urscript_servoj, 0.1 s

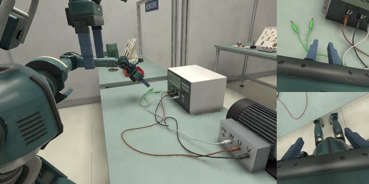R joints 148 13 -96 89 -33 98 -103, 288 5 392, 0 0 -100, 0 -100 0, 110. L joints 84 101 -90 96 -101 44 17, 439 619 95, 63 18 -76, 28 -96 0, 26. Torso joints 356. Base. Camera 391 -424 469, -1 93 -38, 100 -2 -6
servoj([2.5885, 0.2284, -1.6812, 1.5593, -0.5806, 1.7146, -1.7929]) # right
rq_move(0) # right
servoj([1.4717, 1.7567, -1.5791, 1.6793, -1.7584, 0.7709, 0.2967]) # left
rq_move(194) # left
set_torso([0.356])
set_base([0.000, 0.000, 0.0000])

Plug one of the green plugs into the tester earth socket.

servoj([2.5883, 0.2277, -1.6813, 1.5584, -0.5807, 1.7148, -1.7930]) # right
servoj([1.4697, 1.7501, -1.5821, 1.6662, -1.7529, 0.7649, 0.2891]) # left
set_base([0.000, 0.000, -0.0002])
